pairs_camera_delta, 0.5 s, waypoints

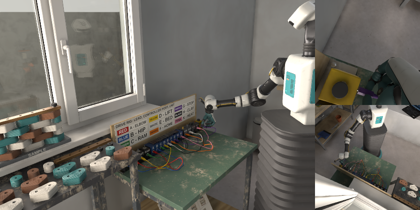R 340 169 1903, -48 87 9, 69 31 65, 1, tips 16 34 106, 19 55 108, 6 45 63, -10 43 56, -22 42 51. Base. Camera 783, -4 -95 -30

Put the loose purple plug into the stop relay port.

position x=-12 y=-5 z=+8 rotation rx=-1.9 ry=+5.3 rz=-0.5 grip=-1 thumb thumb_x=+4 thumb_y=+21 thumb_z=-14 index index_x=+6 index_y=-23 index_z=-18 middle middle_x=+0 middle_y=+0 middle_z=-1 ring ring_x=+0 ring_y=+0 ring_z=+0 little little_x=+0 little_y=+0 little_z=+0 | base forward=+0 left=+0 turn_left=+0.0
